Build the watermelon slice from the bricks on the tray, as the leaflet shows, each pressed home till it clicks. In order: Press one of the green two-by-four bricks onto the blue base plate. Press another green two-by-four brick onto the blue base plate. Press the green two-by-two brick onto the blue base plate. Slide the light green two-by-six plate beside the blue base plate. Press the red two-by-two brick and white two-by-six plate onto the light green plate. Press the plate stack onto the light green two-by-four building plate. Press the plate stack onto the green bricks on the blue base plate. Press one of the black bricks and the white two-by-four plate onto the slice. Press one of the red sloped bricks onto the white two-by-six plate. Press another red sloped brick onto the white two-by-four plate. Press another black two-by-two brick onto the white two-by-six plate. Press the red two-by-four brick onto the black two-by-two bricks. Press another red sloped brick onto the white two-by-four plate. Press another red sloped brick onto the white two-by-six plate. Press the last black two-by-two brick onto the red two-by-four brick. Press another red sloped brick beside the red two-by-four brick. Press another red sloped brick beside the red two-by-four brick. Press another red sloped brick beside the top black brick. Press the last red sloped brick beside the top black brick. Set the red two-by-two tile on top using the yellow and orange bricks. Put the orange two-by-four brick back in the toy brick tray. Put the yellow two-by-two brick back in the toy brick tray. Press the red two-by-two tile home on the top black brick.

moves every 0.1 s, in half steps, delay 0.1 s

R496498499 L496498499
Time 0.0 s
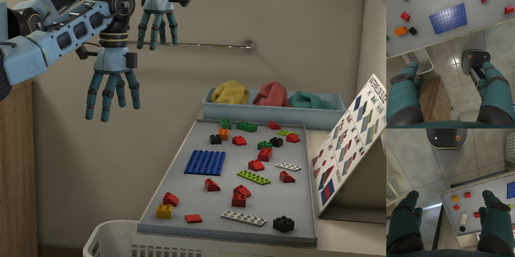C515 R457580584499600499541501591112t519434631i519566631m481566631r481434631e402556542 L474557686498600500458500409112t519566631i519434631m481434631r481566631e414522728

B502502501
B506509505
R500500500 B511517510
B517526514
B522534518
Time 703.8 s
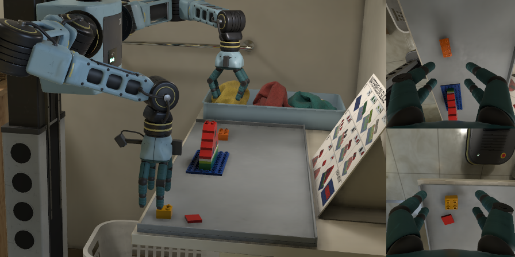C515 R480625579497600500510501599084t519451631i519551632m481550631r481449632e413546556 L525602732500600498595499470055t519535631i519464631m481465631r481536631e482542796

Rt500512500i500490500m500489500r500511500
Rt500512500i500489500m500489500r500511500
Rt500505500i500489500m500489500r500511500
Rt500505500i500489500m500495500r500510500
Rt500503500i500495500m500495500r500505500
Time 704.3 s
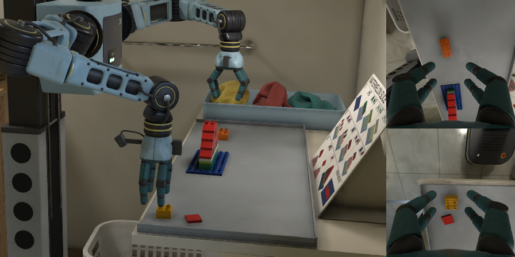C515 R480625579497600500510501599053t519467631i519536632m481535631r481464632e413546556 L525602732500600498595499470055t519535631i519464631m481465631r481536631e482542796

Rt500501500i500499500m500499500r500501500
Rt500508499i500490498m500488498r500510498
Rt500501499i500498499m500499499r500502499
Rt500507499i500489498m500490498r500510498
Rt500497500i500502500m500502500r500498500
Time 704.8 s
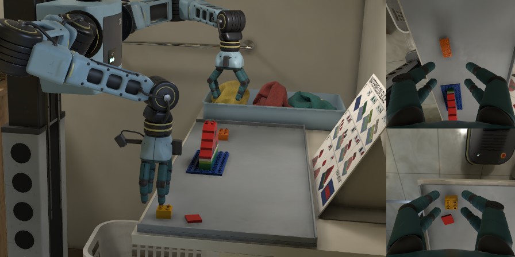C515 R480625579497600500510501599039t519472630i519528631m481528631r481472631e413546556 L525602732500600498595499470055t519535631i519464631m481465631r481536631e482542796

hold
Ri500505501m500504501
hold
hold
R498504502t500498500i500503500m500502500r500497500
R498510502m500502500
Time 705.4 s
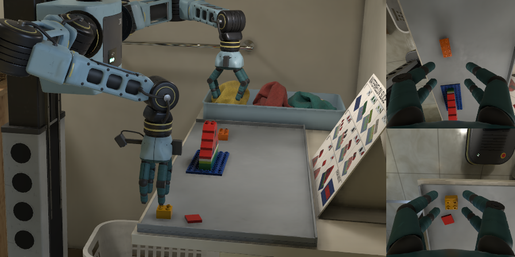C515 R480625579497600500510501599044t519470631i519530631m481530631r481471631e413546556 L525602732500600498595499470055t519535631i519464631m481465631r481536631e482542796

R498520502500498500500
R498528502
R498534502
R498534502500498500500
R500530502
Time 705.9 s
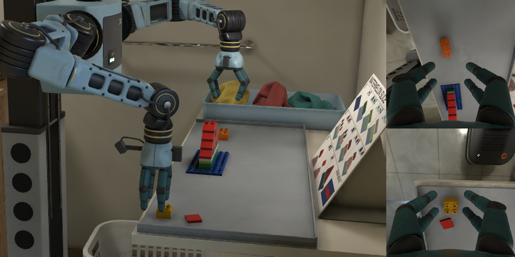C515 R480629579497600500509501600048t519468631i519532631m481531631r481468631e415547556 L525602732500600498595499470055t519535631i519464631m481465631r481536631e482542796

R498522502
hold
hold
R498500500
hold
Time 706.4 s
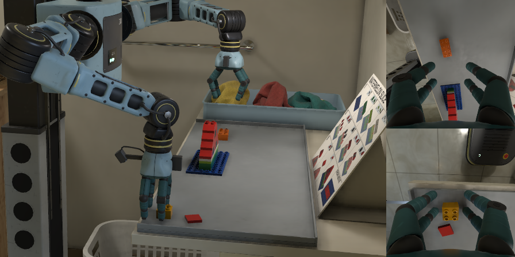C515 R481634579497600500509501600048t519468631i519532631m481532631r481468631e416548556 L525602732500600498595499470055t519535631i519464631m481465631r481536631e482542796

hold
Rt500505500i500495500m500495500r500505500
hold
Ri500495500
Rt500504500i500495500m500495500r500504500
Rt500504500i500495500m500495500r500504500
Rt500504500i500495500m500495500r500504500
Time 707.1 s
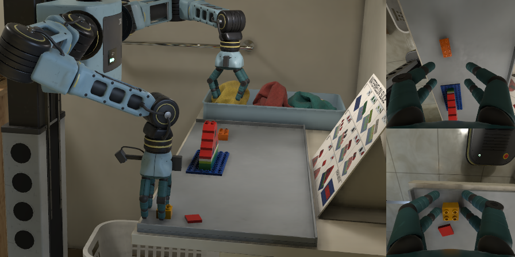C515 R481634579497600500509501600038t519473631i519527631m481527631r481473631e416548556 L525602732500600498595499470055t519535631i519464631m481465631r481536631e482542796

Rt500504500i500495500m500495500r500504500
Rt500504500i500495500m500495500r500504500
Rt500504500i500495500m500495500r500504500
Rt500504500i500495500m500501500r500499500
Rt500504501i500495500m500501500r500499500
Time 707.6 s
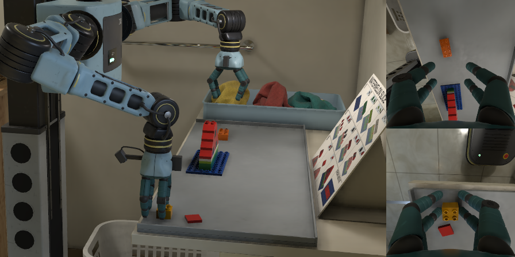C515 R481634579497600500509501600025t519479631i519520631m481522631r481477631e416548556 L525602732500600498595499470055t519535631i519464631m481465631r481536631e482542796

Rt500504501i500495500
Rt500504500i500495500
Rt500506500i500495500
Rt500506500i500495500
Rt500505500i500495500
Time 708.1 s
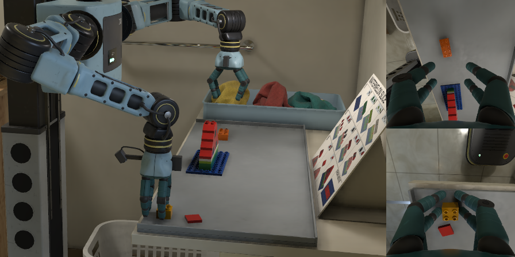C515 R481634579497600500509501600012t519485631i519513631m481523631r481476631e416548556 L525602732500600498595499470055t519535631i519464631m481465631r481536631e482542796

Rt500506500i500495500
Rt500506500i500495500
Rt500505500i500495500
Rt500502498i500496498m500494498r500505499
Rt500504498i500493497m500490498r500509499
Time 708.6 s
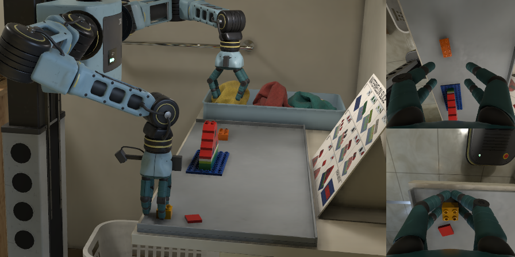C515 R481634579497600500509501600000t519494632i519508631m481523631r481476631e416548556 L525602732500600498595499470055t519535631i519464631m481465631r481536631e482542796

Ri500492497m500490498r500509499
Rt500505498i500493497m500491498r500508498
Rr500508498
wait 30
Rt500510495i500484492m500481493r500518494
Rt500519489i500472481m500468484r500532485
Rt500526482i500462469m500458473r500543474
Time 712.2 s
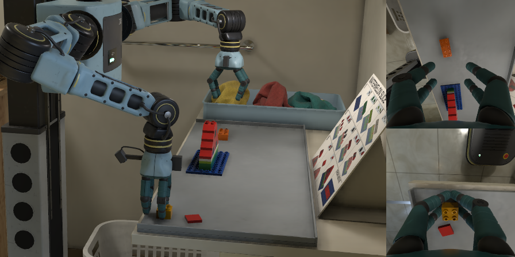C515 R481634579497600500509501600000t519494630i519506631m481520631r481477631e416548556 L525602732500600498595499470055t519535631i519464631m481465631r481536631e482542796

hold
Rm500459474
hold
hold
R498496502
hold
R498494502
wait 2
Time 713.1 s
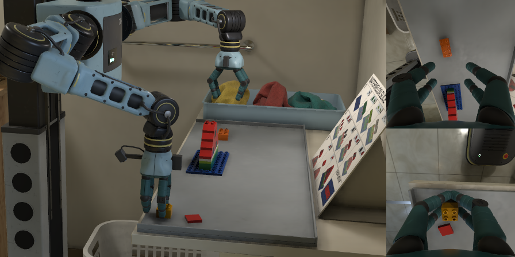C515 R481633579497600500509501600000t519496629i519505630m481519631r481478631e416548556 L525602732500600498595499470055t519535631i519464631m481465631r481536631e482542796

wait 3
Rt500515492i500472481
Rt500486502i500507500
Rt500482502i500508500
Rt500482502
Rt500481501i500511502
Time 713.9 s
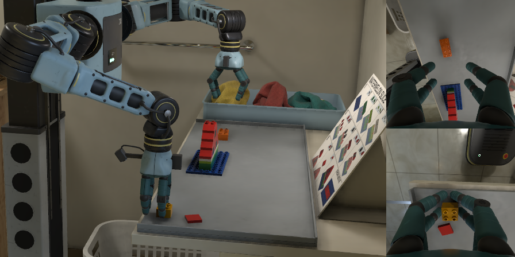C515 R481633579497600500509501600009t519483631i519509630m481519631r481478631e416548556 L525602732500600498595499470055t519535631i519464631m481465631r481536631e482542796

Rt500482500i500511502
Ri500512501
Ri500511501
hold
hold
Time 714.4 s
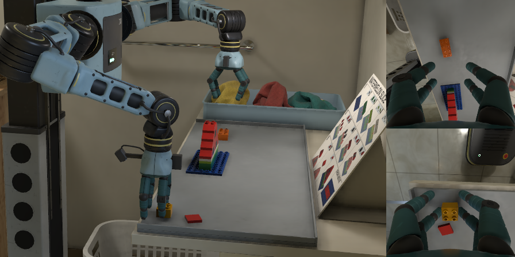C515 R481633579497600500509501600044t519463631i519524632m481519631r481478631e416548556 L525602732500600498595499470055t519535631i519464631m481465631r481536631e482542796

hold
Rt500509500i500511499
Rt500512500
Ri500510499
hold
hold
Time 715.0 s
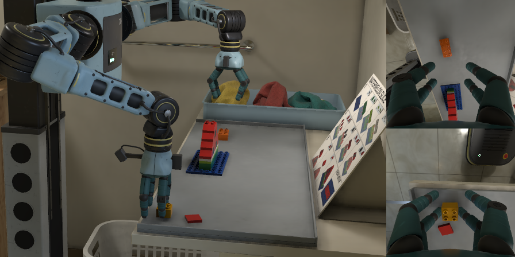C515 R481633579497600500509501600046t519473632i519535631m481519631r481478631e416548556 L525602732500600498595499470055t519535631i519464631m481465631r481536631e482542796

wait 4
R500498498500498500500
R503500494500494500500
R507500489500488498500
R508500485500484498500
R508498483500482498500
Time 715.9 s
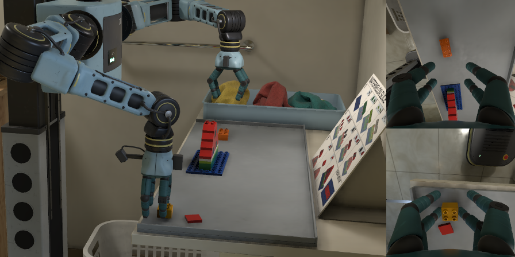C515 R481633578497600500506500600046t519475631i519537631m481519631r481478631e416548556 L525602732500600498595499470055t519535631i519464631m481465631r481536631e482542796

R508498483500480498500
R508500483500480498500
R508500483498480500500
R508498483498480500500
R510498483498480500500
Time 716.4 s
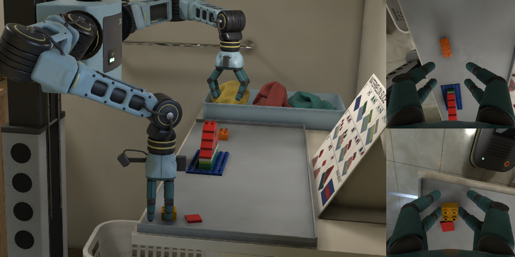C515 R483633575498600499492500600046t519475631i519537631m481519631r481478631e417548556 L525602732500600498595499470055t519535631i519464631m481465631r481536631e482542796

R510498485500480498500
R513500488500482498500
R513500492500488498500
R516500496
R514498500
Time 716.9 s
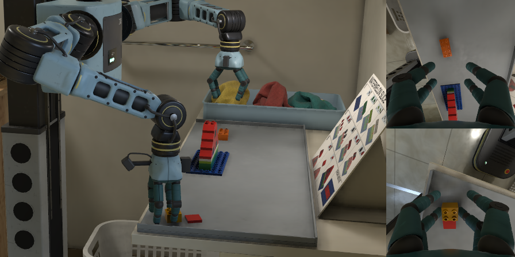C515 R486633572498600499478501598046t519475631i519537631m481519631r481478631e418549555 L525602732500600498595499470055t519535631i519464631m481465631r481536631e482542796

R510498503
R508498503500498500500
R508500503500496500500
R510500501500494500500
R512500500500490500500
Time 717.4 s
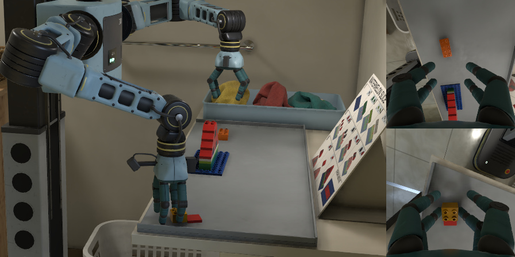C515 R489633572498600499477501597046t519475631i519537631m481519631r481478631e420550555 L525602732500600498595499470055t519535631i519464631m481465631r481536631e482542796

R516498500500488500500
R518498500500484498500
R522498501500482498500
R524498501498480498500
R527498503498478500500
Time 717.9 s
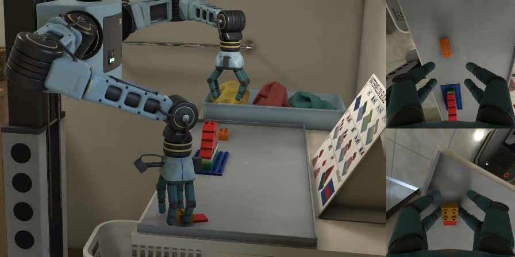C515 R492634572499600499468501595046t519475631i519537631m481519631r481478631e423552555 L525602732500600498595499470055t519535631i519464631m481465631r481536631e482542796

R529498504500478500500
R529498504500478500500
R529498506500476500500
R529498506500476498500e531508502
R529498508500476498500
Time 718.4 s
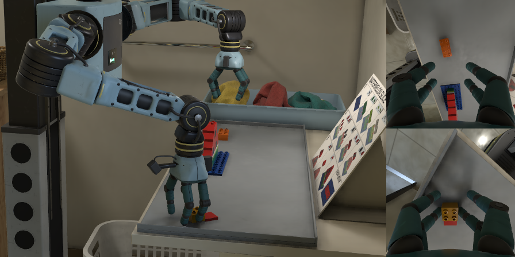C515 R499633572499600498453501588046t519475631i519537631m481519631r481478631e428555555 L525602732500600498595499470055t519535631i519464631m481465631r481536631e482542796

R530500510500476498500
R528500510500476500500
R528498510500478500500
R523498509500480500500
R517498508500484498500
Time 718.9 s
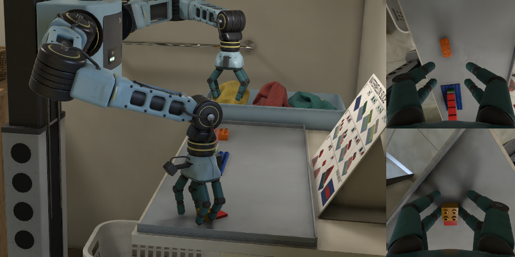C515 R505633574499600498438501579046t519475631i519537631m481519631r481478631e434557556 L525602732500600498595499470055t519535631i519464631m481465631r481536631e482542796

R513500506500488498500
R509500505
R504498503500496500500
hold
hold
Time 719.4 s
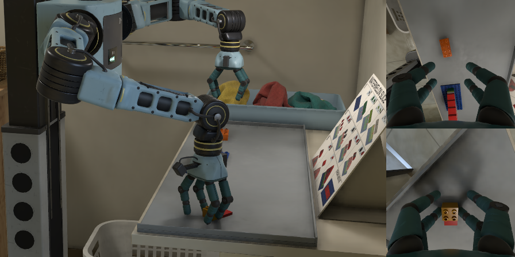C515 R508634575500600498432501573046t519475631i519537631m481519631r481478631e437558557 L525602732500600498595499470055t519535631i519464631m481465631r481536631e482542796

hold
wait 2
R500500502500498500500
R503500504500496500500
R507500507498492500500
R513498508498490500500
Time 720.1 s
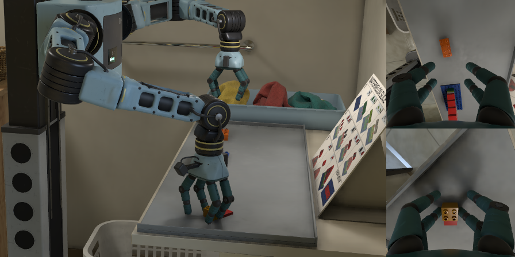C515 R509634576499600498431501572046t519475631i519537631m481519631r481478631e437558557 L525602732500600498595499470055t519535631i519464631m481465631r481536631e482542796

R518498512500486500500
R522498515500484498500
R525498519500480498500
R527498523500478498500
R530498526500476500500
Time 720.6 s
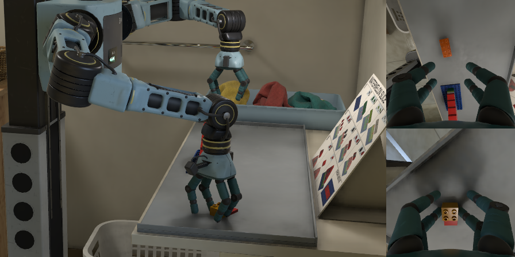C515 R513634578500600498423501564046t519475631i519537631m481519631r481478631e441560558 L525602732500600498595499470055t519535631i519464631m481465631r481536631e482542796

R532498528500474500500
R532498530500474500500
R530498532500474500500
R529498535500474498500
R529498535500474498500
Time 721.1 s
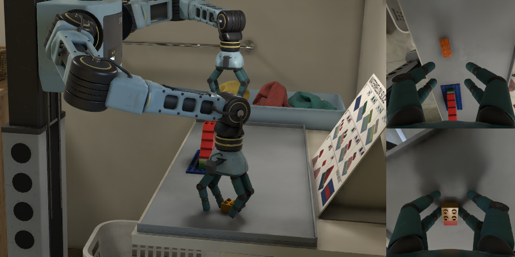C515 R520633584500600498412501548046t519475631i519537631m481519631r481478631e448563560 L525602732500600498595499470055t519535631i519464631m481465631r481536631e482542796

R527498535500474498500
R525498537500472500500e537502517
R523500537500472500500
R521500538500474500500
R519500538500474498500
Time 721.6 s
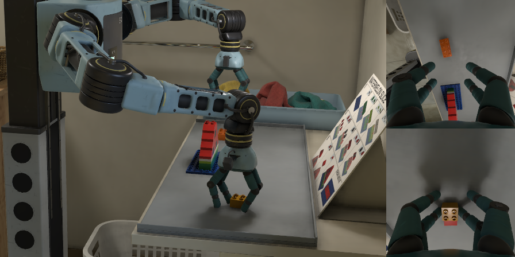C515 R526633592500600498405501530046t519475631i519537631m481519631r481478631e455564564 L525602732500600498595499470055t519535631i519464631m481465631r481536631e482542796

R517500538500476498500
R514498532500478500500
R510498531500482500500
R508498533
R505498540
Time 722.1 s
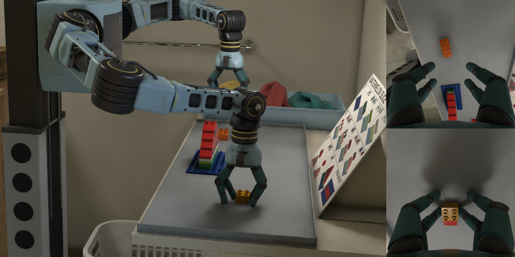C515 R530633599501600498401501515046t519475631i519537631m481519631r481478631e461565567 L525602732500600498595499470055t519535631i519464631m481465631r481536631e482542796

R506498544
R506498548
R505498550
R505498550
R505500552
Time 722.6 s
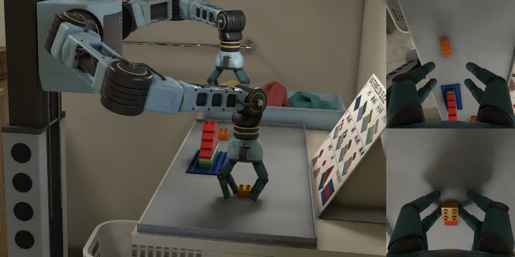C515 R531633609501600498401501514046t519475631i519537631m481519631r481478631e465567570 L525602732500600498595499470055t519535631i519464631m481465631r481536631e482542796

R505500552
R505500552
R505500550
R505498550
R505498550
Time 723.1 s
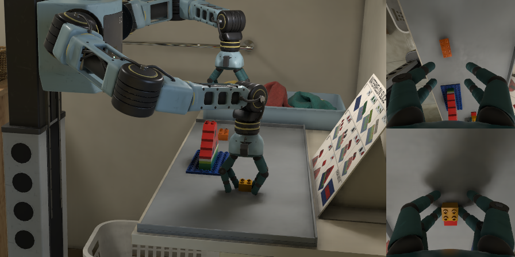C515 R533634620501600498401501514046t519475631i519537631m481519631r481478631e470568575 L525602732500600498595499470055t519535631i519464631m481465631r481536631e482542796

R505498550
R505498550e526500527
R505498550
R505498550
R505500550
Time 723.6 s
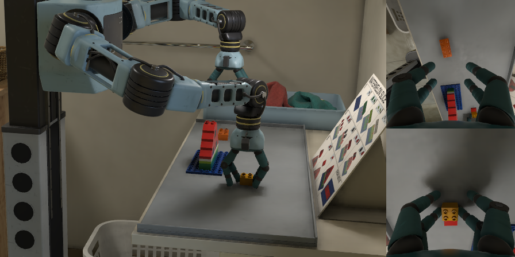C515 R534633630501600498401501514046t519475631i519537631m481519631r481478631e475569580 L525602733500600498595499470055t519535631i519464631m481465631r481536631e482542796

R505500550
R505500550
R504498548
R504498548
R504498548
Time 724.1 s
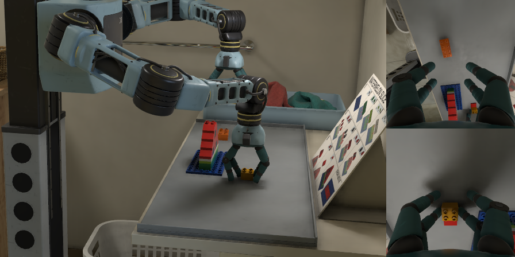C515 R535634640501600498401501514046t519475631i519537631m481519631r481478631e480570587 L525602733500600498595499470055t519535631i519464631m481465631r481536631e482542796

R504498546
R504498542
R502498534
R502498528
R501498522
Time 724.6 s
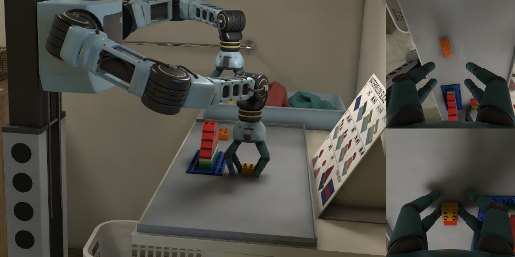C515 R536633649501600498401501514046t519475631i519537631m481519631r481478631e484571594 L525602733500600498595499470055t519535631i519464631m481465631r481536631e482542796

R500500516
R500500512
R499500508
hold
hold
